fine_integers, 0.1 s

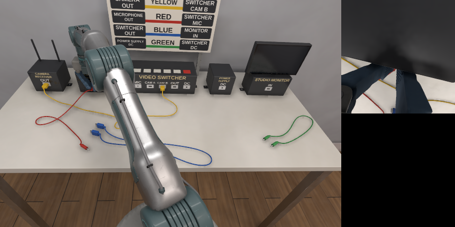R 518 550 49, 0 0 -100, 33 -94 0, 7. Base. Camera -135 -13 637, 71 19 -68, 31 -95 5
51778,55034,4854,30961,5307,-64,678,0,0,0

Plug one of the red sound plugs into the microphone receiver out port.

51998,55107,4880,30970,5298,-35,550,-1,0,0
